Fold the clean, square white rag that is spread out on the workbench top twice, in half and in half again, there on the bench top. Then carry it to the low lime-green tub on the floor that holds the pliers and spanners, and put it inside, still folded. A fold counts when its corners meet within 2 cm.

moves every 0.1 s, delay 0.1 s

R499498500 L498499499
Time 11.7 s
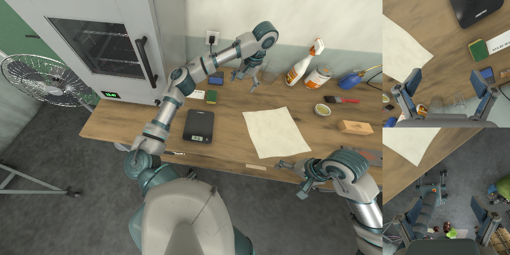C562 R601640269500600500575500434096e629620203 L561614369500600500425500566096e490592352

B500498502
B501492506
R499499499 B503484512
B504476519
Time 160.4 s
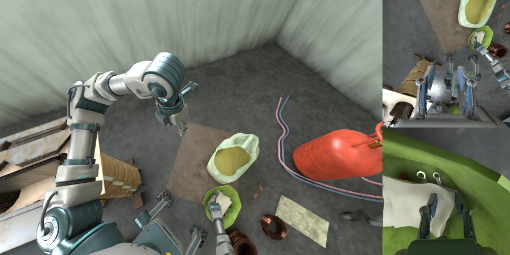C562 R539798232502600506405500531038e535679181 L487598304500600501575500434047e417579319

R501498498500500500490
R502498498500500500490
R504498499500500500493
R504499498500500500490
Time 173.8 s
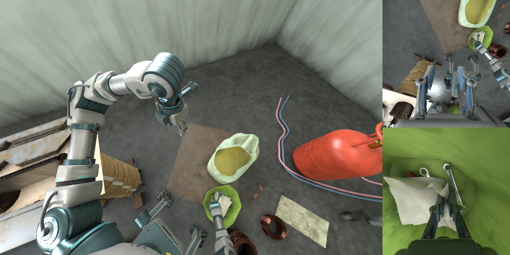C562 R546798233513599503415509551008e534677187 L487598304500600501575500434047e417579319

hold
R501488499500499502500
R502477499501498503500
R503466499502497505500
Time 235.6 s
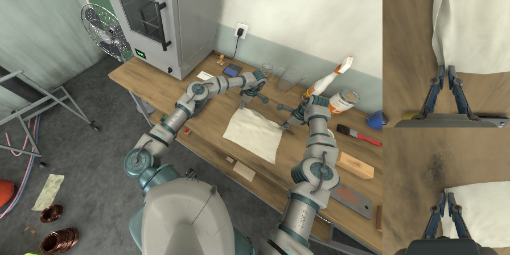C562 R633664337501600500442501419013e599608263 L581664375501600500441501419015e505605346

R498494497506500497500 L500494499505500496500
R500489500506500496500 L499490500505500496500
R500484500505500497504 L498485499505500496504
R498479497504500498500 L497478497504500497500
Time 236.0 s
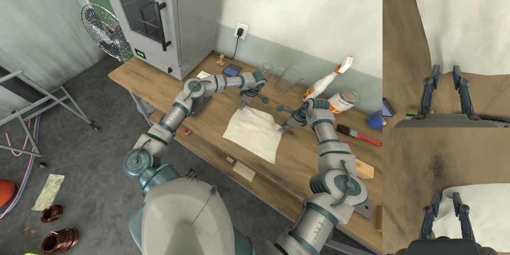C562 R633662337507599509442511419028e608604255 L581662376506600508441510420028e500603348

R496475493502500499504 L495474492501499499505
R494477489500500500500 L492474487
R491479485498499502507 L490478482498499501506
R487481479496498503500 L486481477496499503500
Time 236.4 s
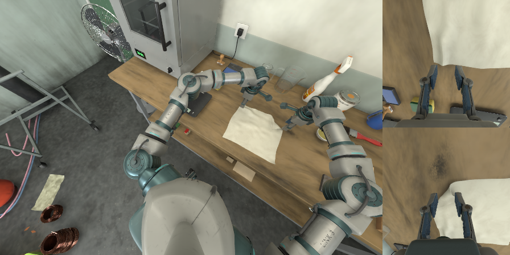C562 R632653335509599512442515420036e611598249 L580652373508599511442514420037e496597350

R483484474494497504504 L484485473494498504503
R483490472493497504500 L483491472494498504500
R486496475494498504500 L484497474494498504500
R490499483496499504500 L487499479495498503500
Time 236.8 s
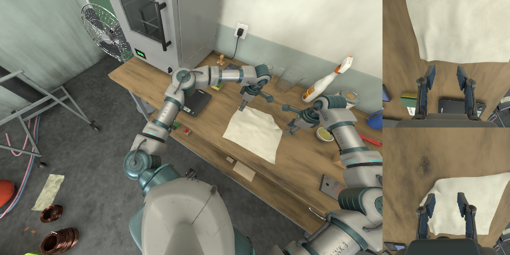C562 R626647325504600505445506417047e615594242 L573646363504600505443506418046e491593352

R493500490497499503500 L490499485497498503500
L494499491498499502500
R498499498499500500504 L498499497499500501505
R499498499 L499499499
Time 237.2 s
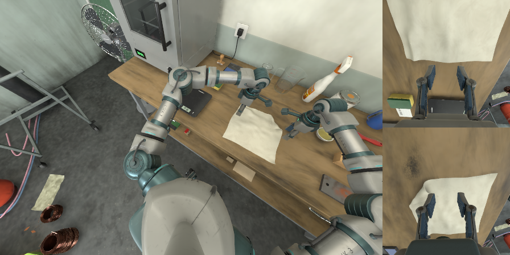C562 R623647320500600501446501416047e617594240 L569646356500600500445500416046e488593353

hold
R499498499500500500497 L499499499500500500497
hold
R499499499
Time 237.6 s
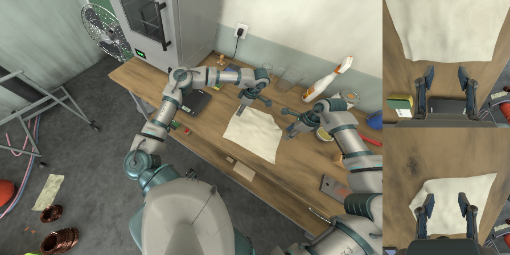C562 R623647320500600500446500416050e616594240 L569647356500600500445500416051e489593352

L499498499
hold
R499501499 L499501499
R499511498 L497510500
R500520497500499500500 L494520502500499499500
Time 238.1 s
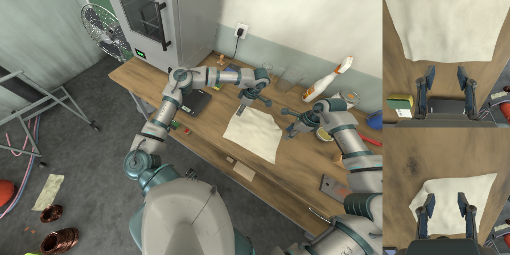C562 R623647321500600500446500416048e616594240 L569647356500600500445500416048e489593352

R500526497 L493526502
R499527498 L494528501
R499525498 L496526500
R500520498500500500500 L497523500
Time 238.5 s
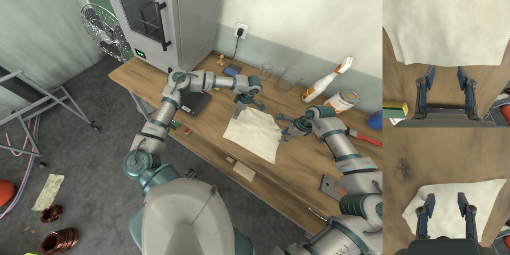C562 R623659320500600500447500415048e618599239 L567658357500600500446500416048e486599355

R499515498 L498518500
R499510499 L499512499
hold
R499500499
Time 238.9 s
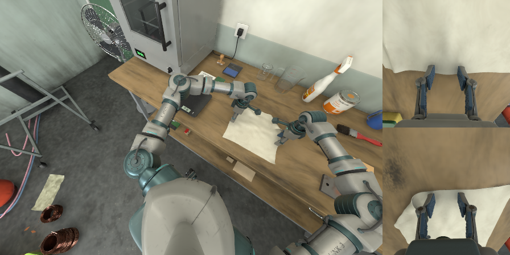C562 R623666320500600500447500415048e618603239 L567667357500600500446500416048e486603355

L499498499
hold
L499499499
R499500499 L499500499
R499502499 L499502499
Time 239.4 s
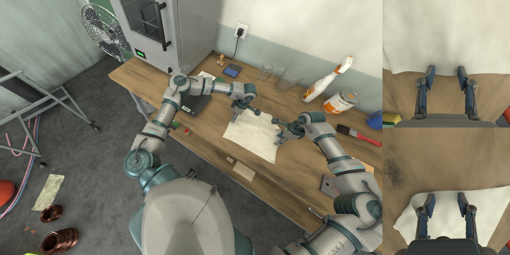C562 R623667320500600500447500415048e618603240 L567667357501600500446500416048e486603355

R499502499 L499502499
R500502499500500500490 L500503499500500500490
hold
R501502499500500500490 L500503499500500500490
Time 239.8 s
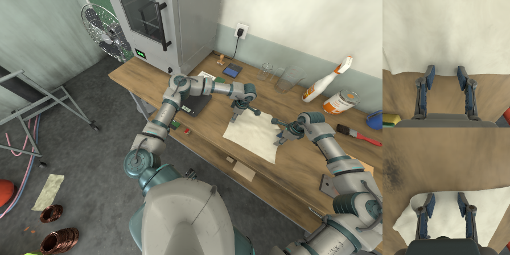C562 R623668320500600500447500415048e619604240 L567668358501600500446500416046e487604356

R502503499500500500490 L501504499500500500490
R502504499500500500490 L501503500500500500490
R501503499500500500490 L500503500500500501490
R500503500500500500490 L500503501500500501490
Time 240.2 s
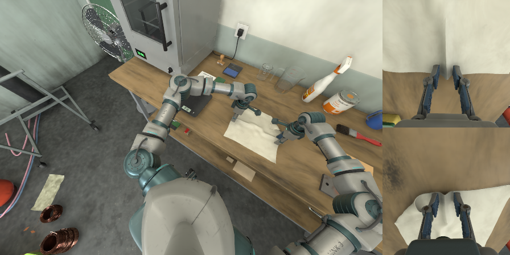C562 R624667320500600500447500415029e619604240 L568667358501600500446500416028e487604356

R499503500500500500490 L499503501500500500490
R499503500500500500490 L498503500500500500491
R500503499500500500491 L499502499500500500494
R501502499500500500494
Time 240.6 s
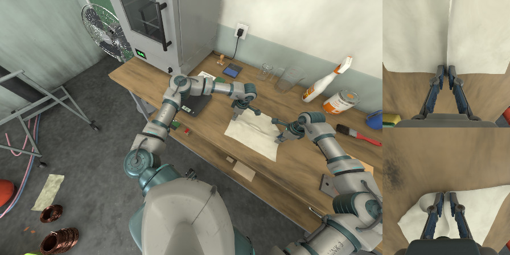C562 R623667320500600500447500415011e619604241 L567667358501600500446500416008e487604356

L501502499
R501502498
R500502498
R500502499 L499502500
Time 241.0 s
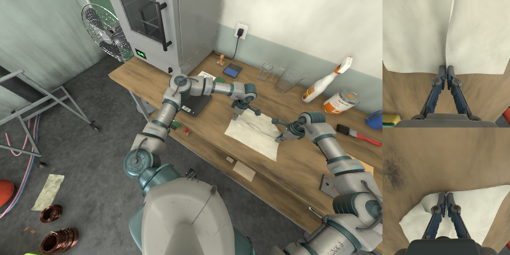C562 R624667320500600500447500415003e619604240 L568667357501600499446500416003e487604356

hold
hold
R496494494 L496493495
R492484489 L491483489
R488473485500501500500 L487472483500501500495
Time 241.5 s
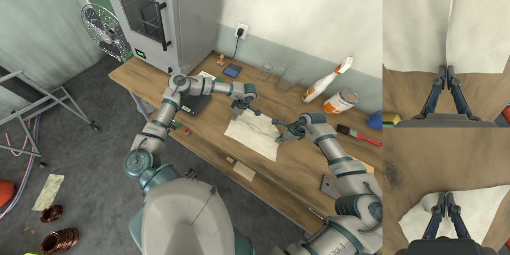C562 R622666318500600500447500415003e619604238 L566666355501600499446500416003e486603355

R485467481 L484467480
R483463479499501500500 L484464479500501501500
R481463478 L484463477
R479465476499501501500 L482465474499501502500
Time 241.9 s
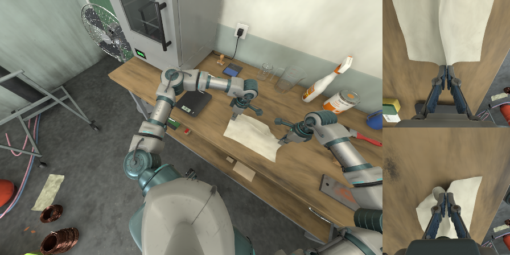C562 R616652310500600500445500416003e621596231 L560652347501600500445500417002e480596356

R477467473498502501500 L479468472
R477469469497502501500 L478470470498501502500
R476473466497501502500e501486481 L477472468496502502500e493484497
R475477465497501503500e501487481 L477476467496502503500
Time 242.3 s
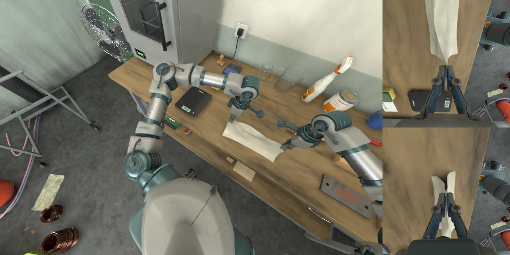C562 R606638298500600498444498418003e623589222 L551638335499600498444498418002e474589356

R475480465496501503500 L477479467497501503500
R475481467496501503500 L478482469497501503500
R476482470496501503500 L479483472496501503500
R480484475497501503500 L482485477
